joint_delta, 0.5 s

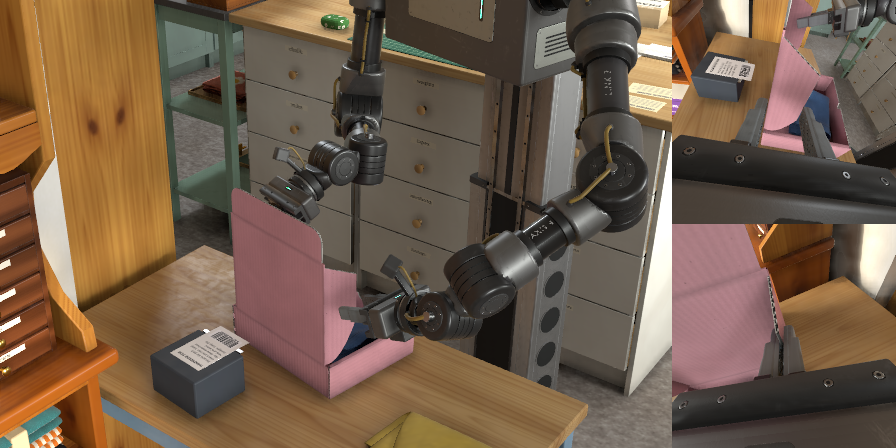R joints 4 5 -54 100 57 -36 -4, 519 -89 205, 90 -2 -44, -2 -100 0, 2. L joints 45 43 -69 66 -45 42 20, 522 213 204, 5 -93 -37, -100 -6 1, 40. Torso joints 929. Base. Camera 1425 1277 1109, -55 -68 -47, -78 63 0

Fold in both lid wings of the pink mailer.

R501499500498499498501498 L493471511510511463517500 B500500500
